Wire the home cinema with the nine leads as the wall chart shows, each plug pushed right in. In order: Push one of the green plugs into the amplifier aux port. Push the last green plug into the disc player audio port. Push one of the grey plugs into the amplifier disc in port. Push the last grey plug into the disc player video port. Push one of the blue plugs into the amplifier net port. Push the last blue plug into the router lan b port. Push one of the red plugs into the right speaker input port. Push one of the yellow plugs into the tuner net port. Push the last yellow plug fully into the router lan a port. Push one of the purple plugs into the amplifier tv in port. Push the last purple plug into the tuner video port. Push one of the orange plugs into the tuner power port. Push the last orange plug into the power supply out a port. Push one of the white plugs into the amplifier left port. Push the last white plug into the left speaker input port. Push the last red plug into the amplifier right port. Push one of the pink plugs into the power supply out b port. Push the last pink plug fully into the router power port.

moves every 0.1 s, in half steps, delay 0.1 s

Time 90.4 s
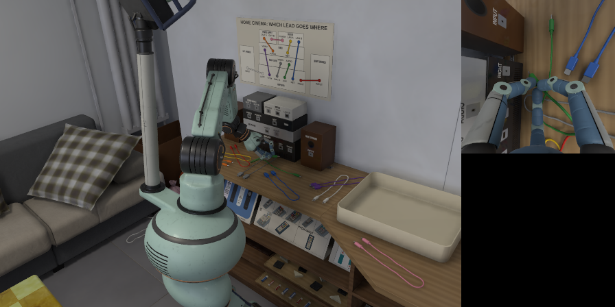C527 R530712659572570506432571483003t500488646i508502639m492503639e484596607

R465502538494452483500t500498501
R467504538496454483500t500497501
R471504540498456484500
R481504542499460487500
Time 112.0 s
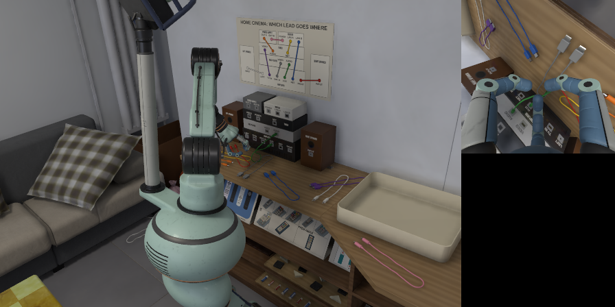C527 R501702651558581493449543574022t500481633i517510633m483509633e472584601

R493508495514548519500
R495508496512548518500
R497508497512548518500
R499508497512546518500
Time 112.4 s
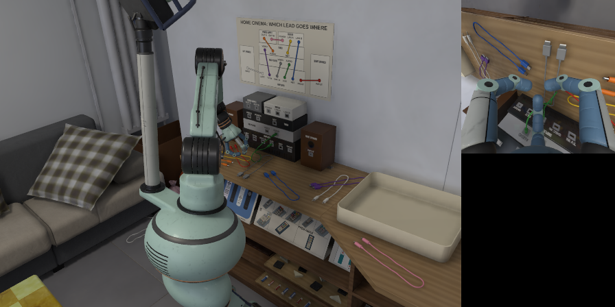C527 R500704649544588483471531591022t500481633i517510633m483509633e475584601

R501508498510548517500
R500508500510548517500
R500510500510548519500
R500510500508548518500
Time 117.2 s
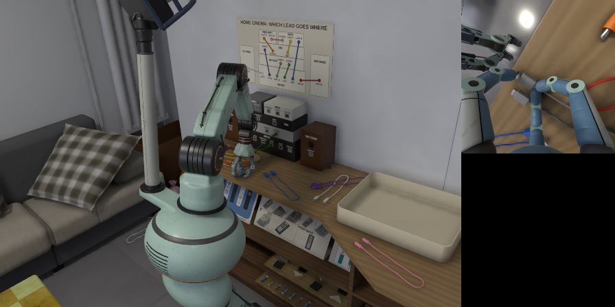C527 R497729648485597481560524576026t500452641i508501635m493500635e494601607

Rt500499501
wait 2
R500488500
R499472502
R499460502
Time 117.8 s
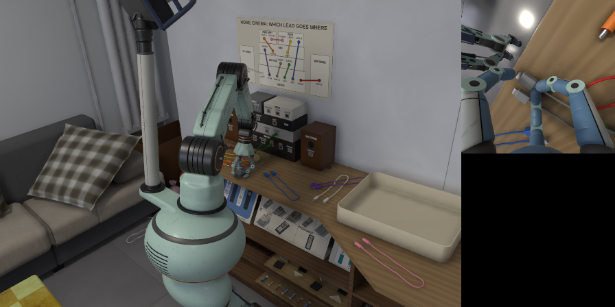C527 R497727648485597481561524576026t500451642i508501635m493500635e494600606

R500456500
R500460500
R500470500
R500482500
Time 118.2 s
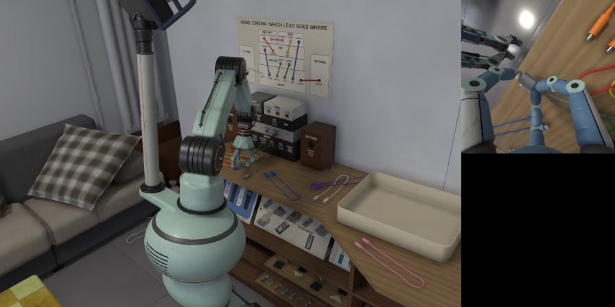C527 R496718649485597481561524576026t500451642i508501635m493500635e493594603

hold
hold
hold
Rt500513499
Rt500524498
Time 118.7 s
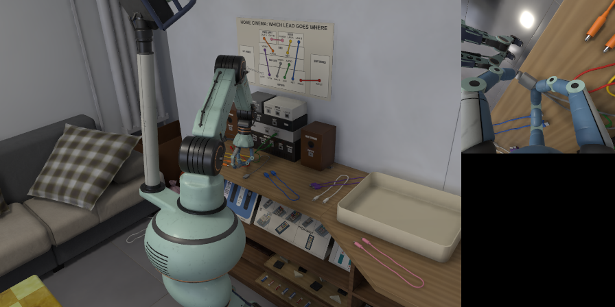C527 R496717648485597481560524576026t500452642i508501635m493500635e493593603

Rt500524497
Rt500523495
Rt500523493m510497493
Rt500523493i490495493
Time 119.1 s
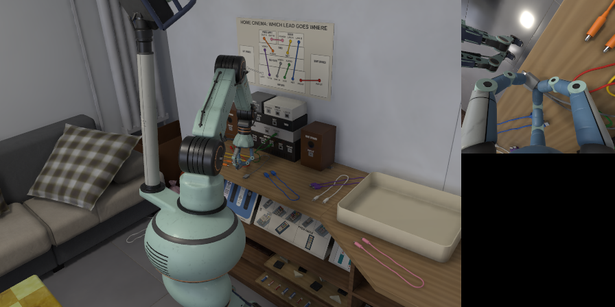C527 R496717648485597481560524576015t500472643i508505636m493505636e493593603

Rt500523492i490493492m510493492
hold
hold
hold
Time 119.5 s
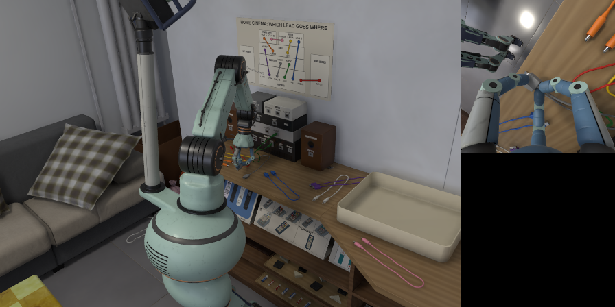C527 R496717648485597481560524576013t500475645i508506636m493506636e493593603

R500486500500498500500
R498472499501492498500
R496470500500480494500
R493476501502470490500
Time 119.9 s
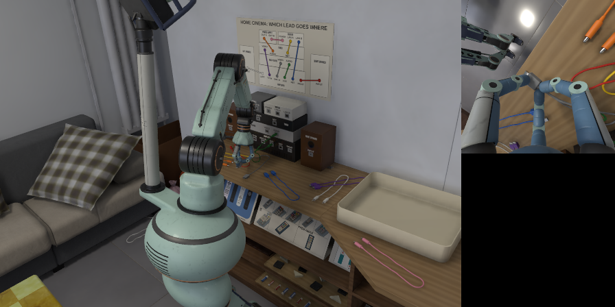C527 R496713648487597481557523579013t500476645i508506636m493506636e492591602

R491480505501462487500
R491482505500454485500
R491484505500450483500
R490484504500450483500
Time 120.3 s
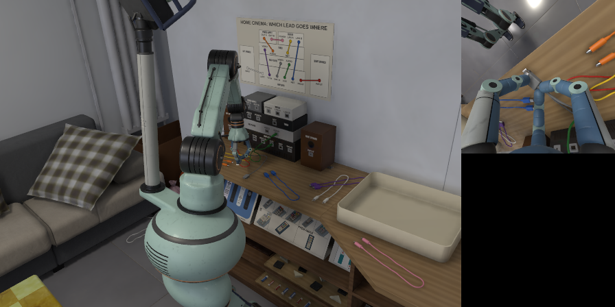C527 R495709649503598480533518593013t500476645i508506636m493506636e487587601

R490486504500450485500
R491488505498452484500
R491490505498452484500
R491490505495450485500
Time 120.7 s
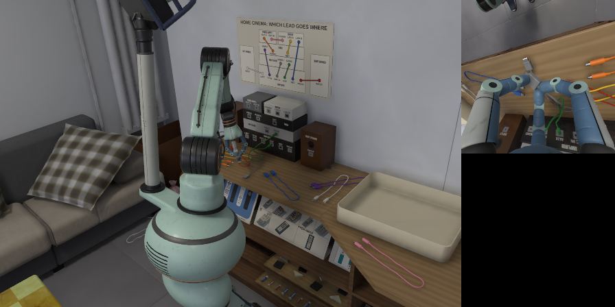C527 R494706650521596484499517599012t500476645i508506636m493506636e480584600

R491490505495450485500
R494490504495452485500
R493492506495452485500
R494494509493452484500
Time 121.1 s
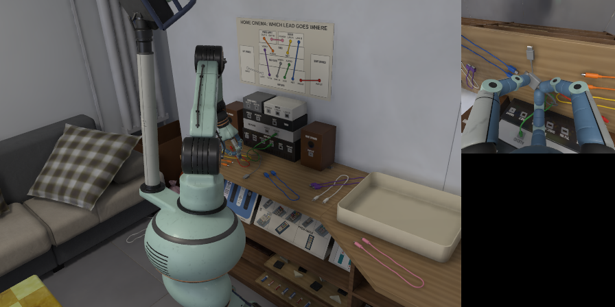C527 R493704652536593491465522591012t500477645i508506636m493506636e475582599

R495496511492450484500
R499498513492450484500
R501500513493452484500
R502500516492452484500
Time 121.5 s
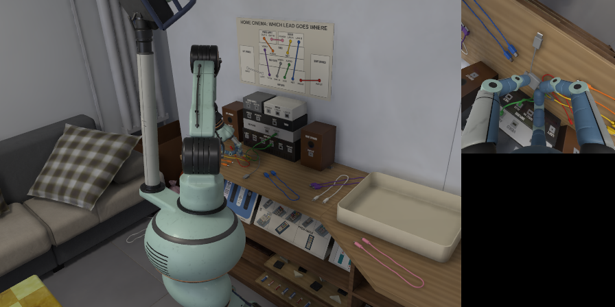C527 R493703655548588502437533571012t500477645i508506636m493506636e471581599

R505502519492452482500
R507504520492452484500
R510506523490452483500
R512508524490454483500
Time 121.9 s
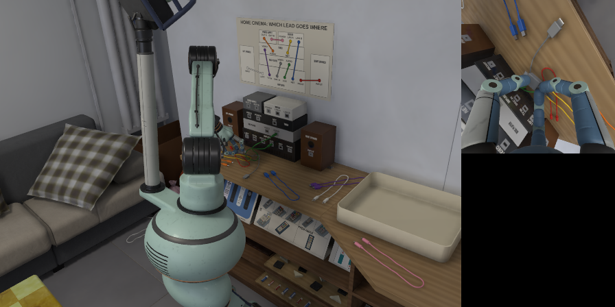C527 R494704660556581517421547538012t500477645i508506636m493506636e469582600

R513512527489454480500
R516514530489452480500
R521516534489452480500
R524518538490454481500
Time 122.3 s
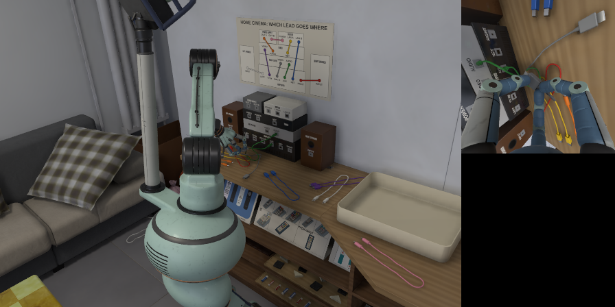C527 R497706666559576529420559508012t500477645i508506636m493506636e469585602

R523520540490454481500
R525520540489454480500
R528518544489456480500
R529518544490458481500
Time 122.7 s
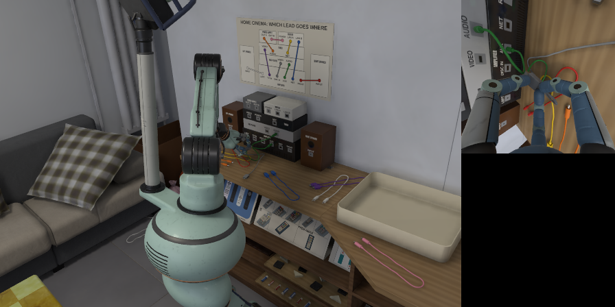C527 R503711676557570544434570473012t500477645i508506636m493506636e474592606

R530518543492462482500
R531516541493468484500
R534512544494476489500
R535508540497486492500t500484506m510497493
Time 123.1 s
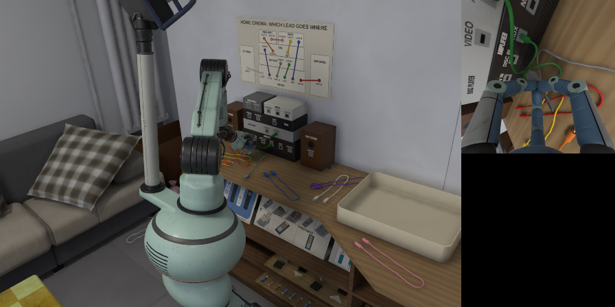C527 R510714686553566553452575454001t500490638i508502635m493502636e479597609

R530506532t500478508i489497493m511497493
R523504522t500485506m511498493
R512502513t500500499m511499493
R502500505502498501500t500507497
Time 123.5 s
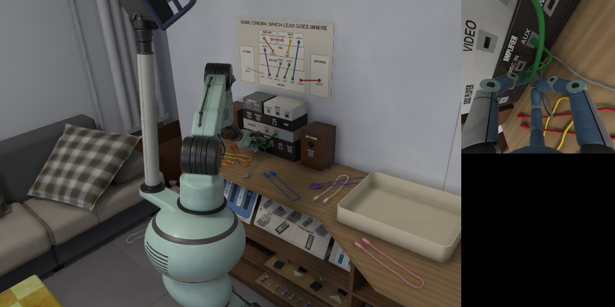C527 R515715691553566554454575453012t500472645i508501635m493500635e481601610

Rt500507496
hold
hold
Rt500503499
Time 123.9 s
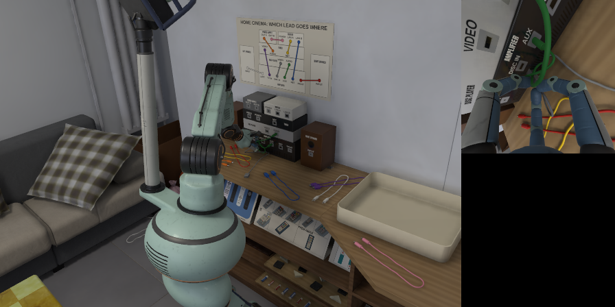C527 R515715691552566555454576453007t500480641i508501635m493500635e482601610

hold
hold
hold
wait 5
R507500503504498495500
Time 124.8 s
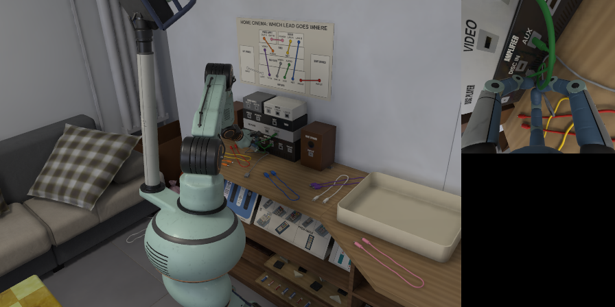C527 R515715691552566555454576453005t500483640i508501635m493500635e482601610

R510500506509494493500
R510500508510494496500
R508500507510496497500
hold
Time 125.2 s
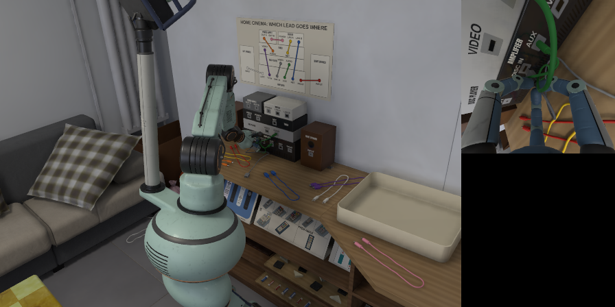C527 R517715693553560560458580456005t500483640i508501635m493500635e483602610

R502500501503498499500
R500500500
hold
hold
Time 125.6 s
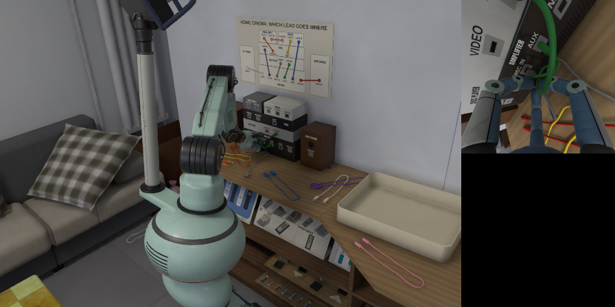C527 R517715693552559562459581457005t500483640i508501635m493500635e484603610

R497502501
R497506503
R496506505
R498504504
hold
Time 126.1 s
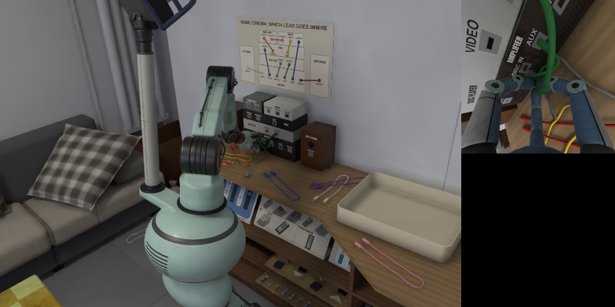C527 R517716694552559562459581457005t500483640i508501635m493500635e483604611

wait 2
R501500503
R503498503503500499500
R504498502
R504498502
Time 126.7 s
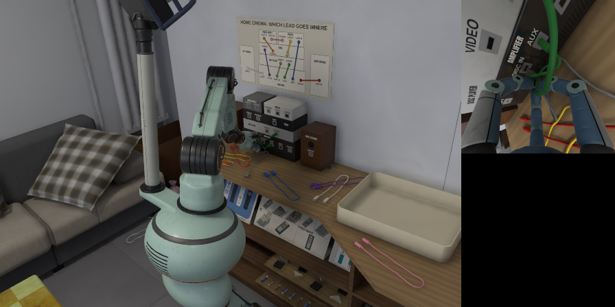C527 R517716694553558562460581458005t500483640i508501635m493500635e483604611

hold
R500500500502500501500
hold
hold
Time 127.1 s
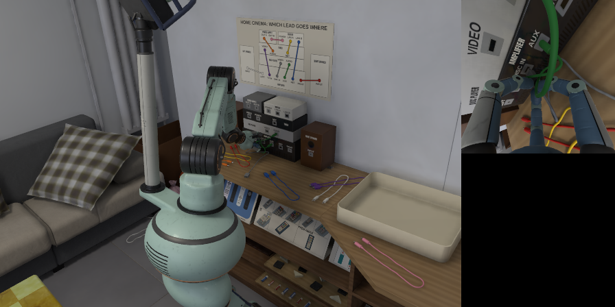C527 R517715694552558563459582459005t500483640i508501635m493500635e483604611

R502498501
R504498502
R504498502
R505500504
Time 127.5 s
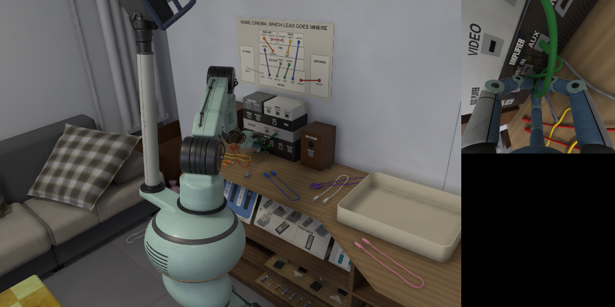C527 R518715694552558563459582459005t500483640i508501635m493500635e484604611

R506500507
R506500507
hold
R507500505
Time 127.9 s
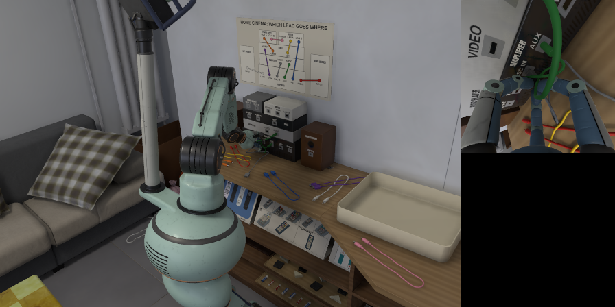C527 R518715695552558563459582459005t500483640i508501635m493500635e484604611

hold
hold
hold
R508498507
R509498510
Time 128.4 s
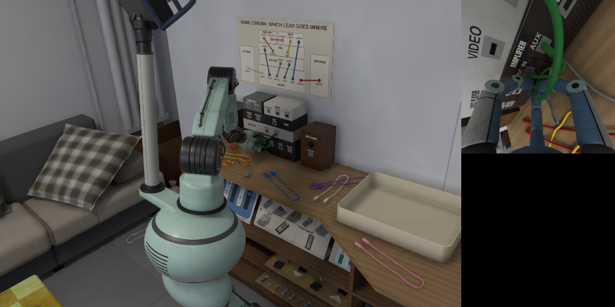C527 R519715695552558563459581459005t500483640i508501635m493501635e484605611

R511496511
R513496512
R514498512
R513500510
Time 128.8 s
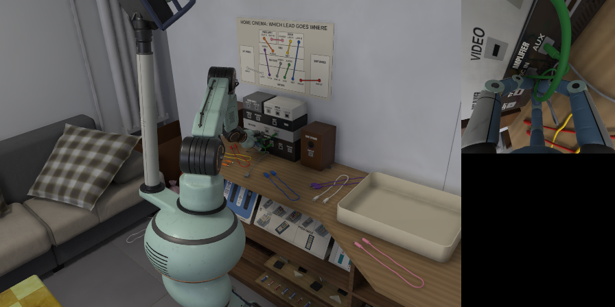C527 R519715696552558563459581459005t500483640i508502635m493501635e485605611

hold
hold
hold
Rt500500493i508506497m492507497
R509496506t500498493i511508496m488509496
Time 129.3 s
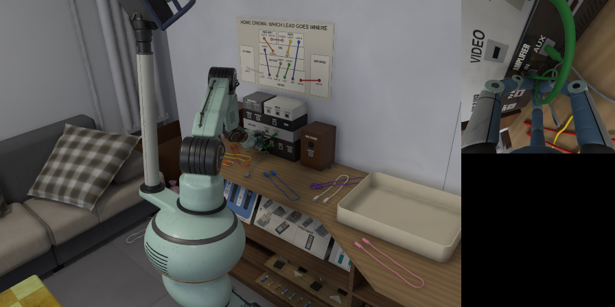C527 R520715697552558563459581459006t500483640i508503635m493503635e485605611

R498488495i512508496m487509496
R483478478500502500500t500497498i507504500m493504500
R468462461501506503500i503502501m499500502
R463454448502514505500t500502499i503501501m499500501
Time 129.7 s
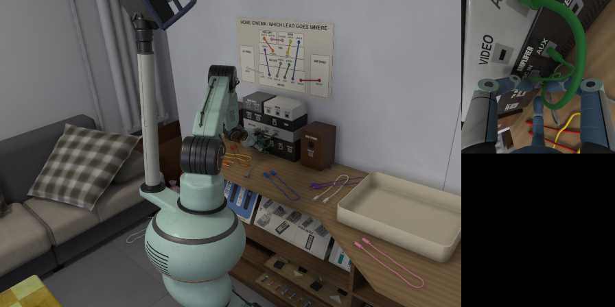C527 R519712695553558563459582459025t500481633i518511631m481511631e484602610

R464460444505526513500t500506499i497498499m503498499
R472472447510540519500t500509497i492495496m507496496
R478486454511546522500t500509495i488493493m510494493
R484496461511548522500t500495502i499500502m500500502
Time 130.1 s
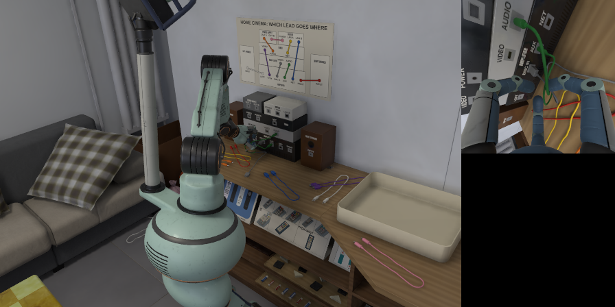C527 R512703683559560553443578475015t500488630i515509630m485508630e477590605

R489500468511548522500
R492502471511550522500i505503505
R493504474511548522500t500497501
R493506474511548522500
